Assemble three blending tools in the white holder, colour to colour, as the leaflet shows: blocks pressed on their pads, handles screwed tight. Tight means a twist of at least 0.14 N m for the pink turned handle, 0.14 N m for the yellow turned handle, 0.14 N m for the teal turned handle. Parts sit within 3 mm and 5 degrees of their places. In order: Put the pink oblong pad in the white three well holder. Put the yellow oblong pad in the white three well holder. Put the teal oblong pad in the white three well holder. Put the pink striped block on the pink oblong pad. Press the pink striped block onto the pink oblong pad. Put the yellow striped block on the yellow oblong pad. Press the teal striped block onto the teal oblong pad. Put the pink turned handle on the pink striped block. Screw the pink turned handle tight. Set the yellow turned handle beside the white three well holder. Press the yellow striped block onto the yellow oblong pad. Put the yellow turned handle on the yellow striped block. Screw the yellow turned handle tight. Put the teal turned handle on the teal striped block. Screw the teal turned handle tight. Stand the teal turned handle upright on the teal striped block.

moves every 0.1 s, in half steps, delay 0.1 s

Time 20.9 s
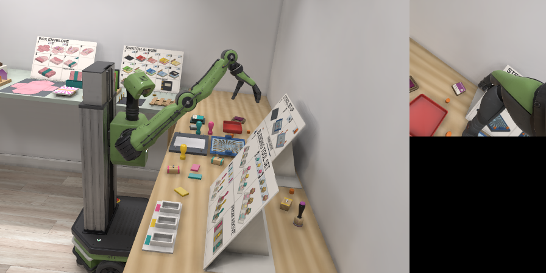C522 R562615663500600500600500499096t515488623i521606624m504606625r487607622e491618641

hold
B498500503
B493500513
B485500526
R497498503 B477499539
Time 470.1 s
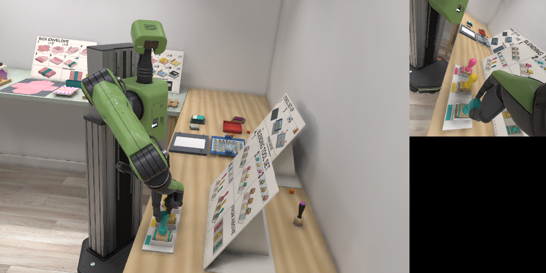C522 R488640450499600496548504588017t516524624i515567625m507544572r490541564e439565481

Rt484503500i514497500
Rt482508500i516493500
Rt489509500i511491500
Rt499510499i502490499
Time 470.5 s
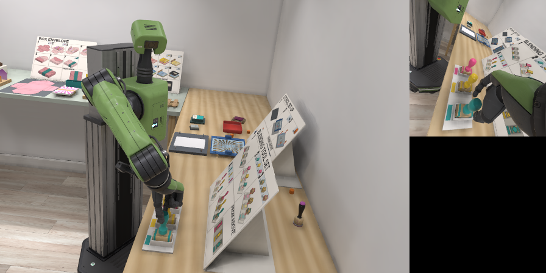C522 R488640450499600496548504588013t500527624i530565625m507544572r490541564e439565481

Rt507512499i495488498
Rt510512499i492487497
Rt511507500i494491497
Ri494492497
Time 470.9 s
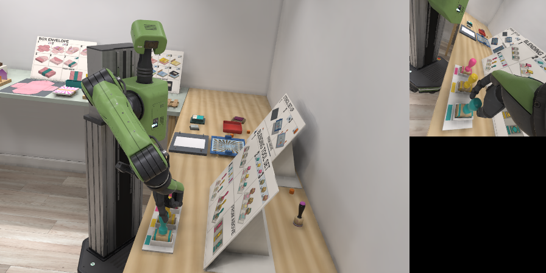C522 R488640450499600496548504588002t500534624i530558625m507544572r490541564e439565481

Rt512507499i494493497
Rt512507498i492493496
Rt513508497i492492496
Rt513509497i492491496
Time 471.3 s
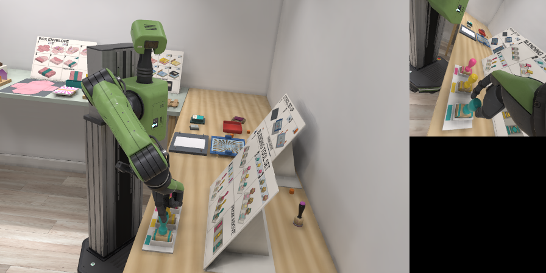C522 R488640450499600496548504588008t504530624i525561625m507544572r490541564e439565481

Rt513511496i494490496
Rt511513496i495489496
Rt509514496
Rt503499500i497502500
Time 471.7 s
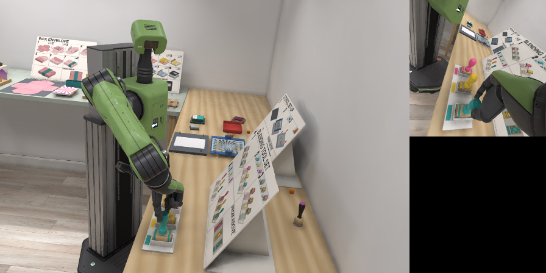C522 R488640450499600496548504588013t514526624i517564625m507544572r490541564e439565481

Rt501496499i499505500
Ri500505500
Rt494497500i505503500
Rt487501500i512499500
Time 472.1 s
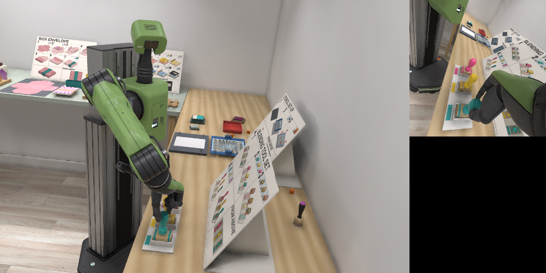C522 R488640450499600496548504588018t517523624i515568625m507544572r490541564e439565481

Rt482506500i516494500
Rt485509500i514492500
Rt494510500i505491499
Rt504512500i497489498
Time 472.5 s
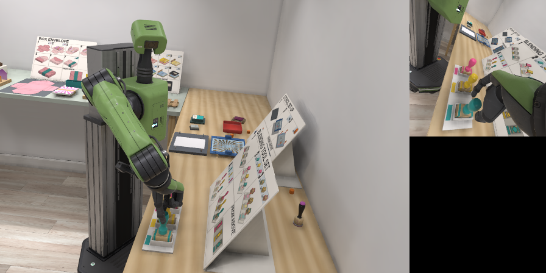C522 R488640450499600496548504588013t499527624i531564625m507544572r490541564e439565481

Rt510513499i492487497
Rt512508500i494491498
Ri494492497
Rt512506499i494493497
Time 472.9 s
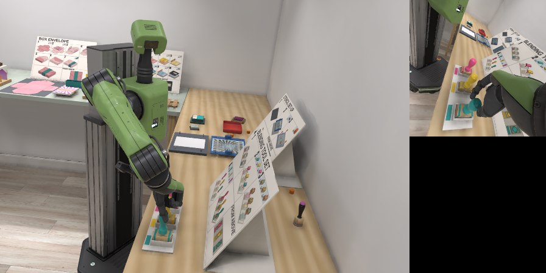C522 R488640450499600496548504588002t500534624i530558625m507544572r490541564e439565481

Rt512507498i493493496
Rt513508497i493492496
Rt513509497i493492496
Rt512511496i493491496
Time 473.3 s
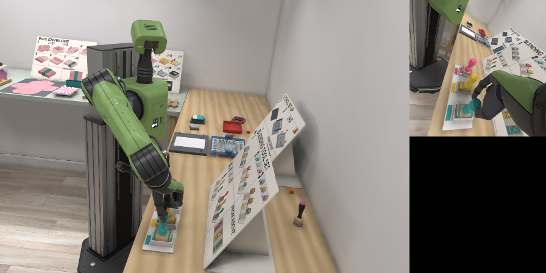C522 R488640450499600496548504588009t506529624i524562625m507544572r490541564e439565481

Rt512512496i494490496
Rt510513496i496489497
Rt505500500i497501501
Rt502497500i498504501
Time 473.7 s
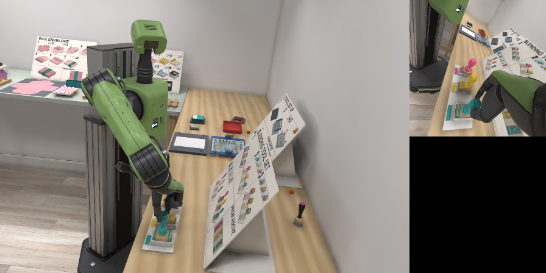C522 R488640450499600496548504588013t515526624i516564625m507544572r490541564e439565481

Rt501495500i499505500
Rt497496499i502503499
Rt490499499i509501499
Rt483505500i515496500
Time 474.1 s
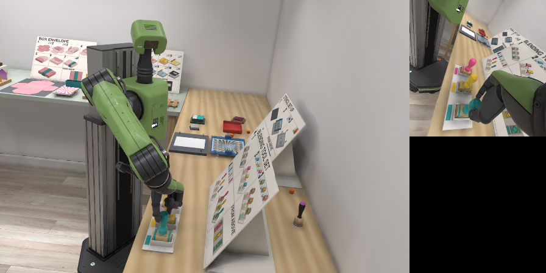C522 R488640450499600496548504588019t516522624i515569625m507544572r490541564e439565481

Rt483508500i516492500
Rt490510500i509491500
Rt500511500i500490499
Rt509513499i494488497
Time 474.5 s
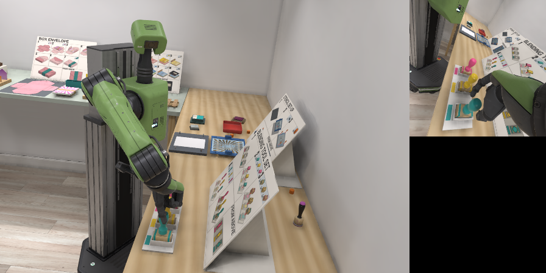C522 R488640450499600496548504588010t498529624i532563625m507544572r490541564e439565481

Rt511512499i493488497
Rt511507499i494492497
hold
Rt512506499i493492496
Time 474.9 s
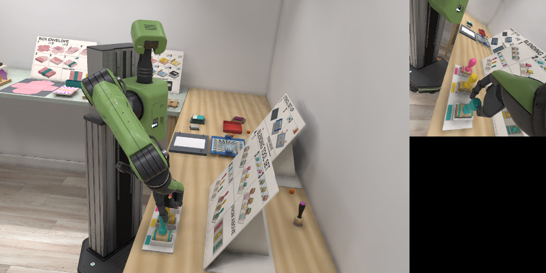C522 R488640450499600496548504588003t501534624i529559625m507544572r490541564e439565481

Rt513507498i493492496
Rt513508497i492492496
Rt514509497i493491496
Rt513511496i493490496
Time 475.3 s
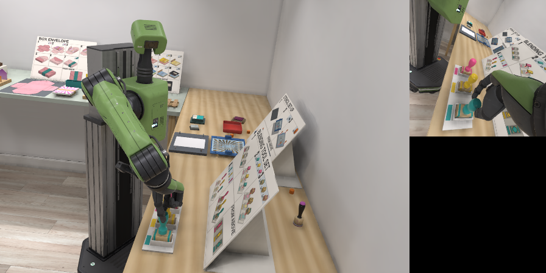C522 R488640450499600496548504588009t506529624i524562625m507544572r490541564e439565481

Rt511513496
Rt508514496
Rt503499500i498503500
Rt501496500i498506500
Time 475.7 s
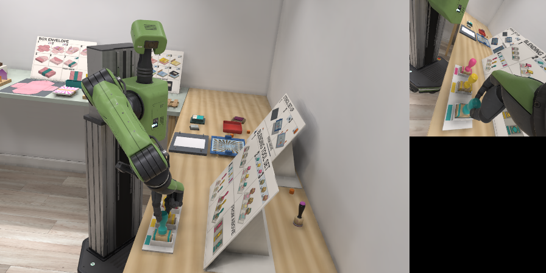C522 R488640450499600496548504588013t516526624i516564625m507544572r490541564e439565481

Rt499496500i500505500
Rt493497500i506503500
Rt486502500i513498500
Rt482507500i516493500
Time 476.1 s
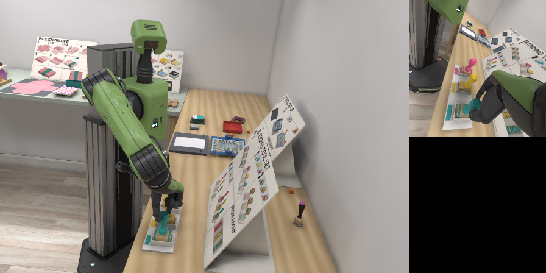C522 R488640450499600496548504588019t515523624i517570625m507544572r490541564e439565481

Rt487509500i512491500
Rt496510499i504490499
Rt506512499i496489498
Rt510513499i492487497
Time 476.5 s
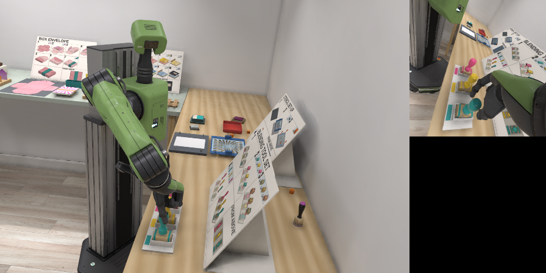C522 R488640450499600496548504588007t498531624i533561625m507544572r490541564e439565481

Rt511507500i494491498
Ri494492497
Rt512506499i494493497
Rt512507498i493493496
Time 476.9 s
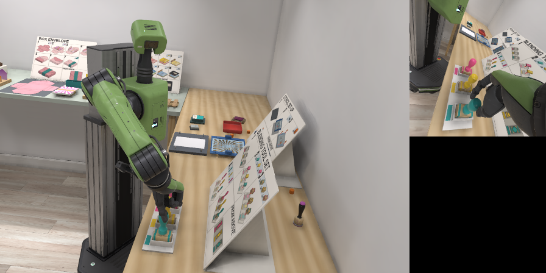C522 R488640450499600496548504588003t501533624i529558625m507544572r490541564e439565481

Rt513508497i493493496
Rt513509497i493492496
Rt513511496i493491496
Rt511512496i494490496
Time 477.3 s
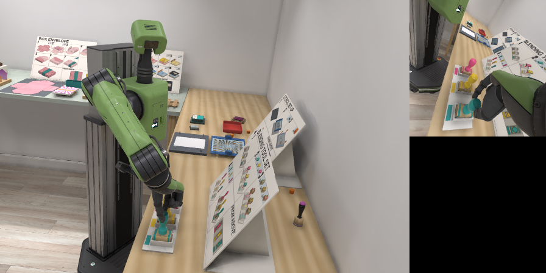C522 R488640450499600496548504588011t509528624i522563625m507544572r490541564e439565481

Rt509513496i496489497
Rt504499499i497502500
Rt502496500i498505501
Rt501495500i499505500
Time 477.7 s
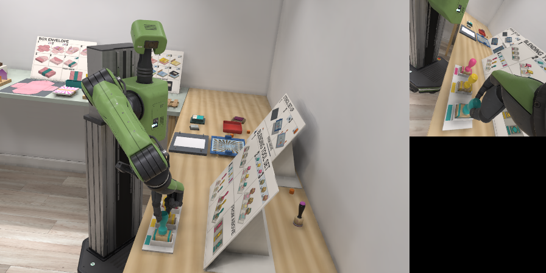C522 R488640450499600496548504588014t516526624i515566625m507544572r490541564e439565481

Rt496497500i504503500
Rt488500500i511500500
Rt483505500i516495500
Rt484508500i515492500
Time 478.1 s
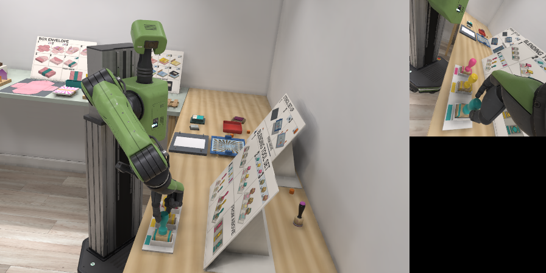C522 R488640450499600496548504588019t509523624i522569626m507544572r490541564e439565481

Rt492510500i507491499
Rt502511499i498489498
Rt509513499i493487497
Rt511508500i493490498
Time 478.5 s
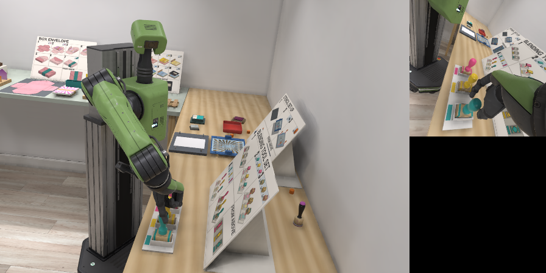C522 R488640450499600496548504588004t499532624i532559625m507544572r490541564e439565481

Rt510506500
Rt511506499i494493497
Rt512507498i494493496
Rt513508498i493493496
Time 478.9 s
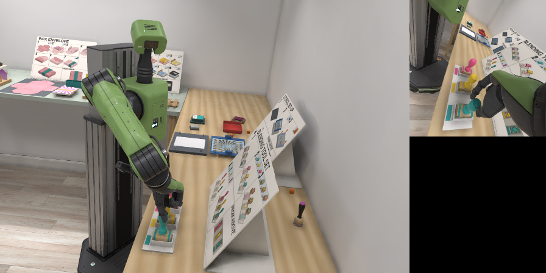C522 R488640450499600496548504588004t502532624i529558626m507544572r490541564e439565481

Rt513509497i492492496
Rt513510497i492491496
Rt512511496i493490496
Rt511513496
